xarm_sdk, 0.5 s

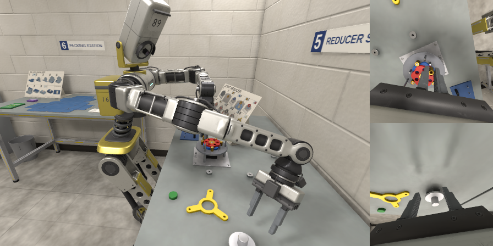R 485 -504 58, -38 -27 -88, 58 -81 0, 56. L 360 -132 131, -1 0 -100, -75 66 1, 13. Base. Camera 275 -854 485, 0 93 -38, 100 0 1
right.set_servo_cartesian([484.8, -504.3, 57.7, 179.9, 28.0, 35.4])
right.set_gripper_position(430)
left.set_servo_cartesian([359.8, -132.3, 131.1, 179.4, -0.3, -131.3])
left.set_gripper_position(99)
base.move(0.0, 0.0, 0.0)

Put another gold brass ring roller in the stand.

right.set_servo_cartesian([484.7, -504.0, 57.9, 180.0, 28.0, 35.4])
left.set_servo_cartesian([361.8, -134.2, 113.7, 179.8, 0.1, -131.1])
left.set_gripper_position(52)
base.move(0.2, 0.0, 0.0)
